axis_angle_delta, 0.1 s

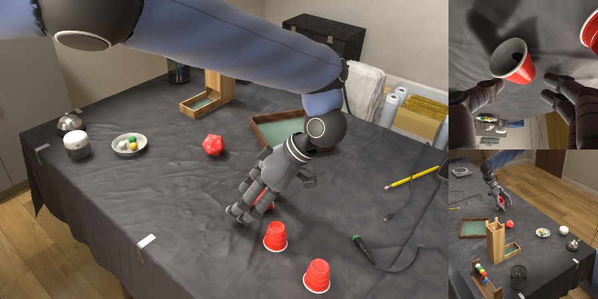R 739 -632 31, -28 49 -82, -87 -50 -1, 63, tips 0 -43 176, 15 42 178, -15 42 178. Camera 275 -1026 623, 58 56 -60, 69 -72 -1

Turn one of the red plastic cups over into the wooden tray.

position: -0.1 0.1 -0.2; rotation: -0.83 0.20 0.53 0.1; thumb: 0.0 0.1 0.0; index: 0.0 -0.1 0.0; middle: 0.0 0.0 0.0
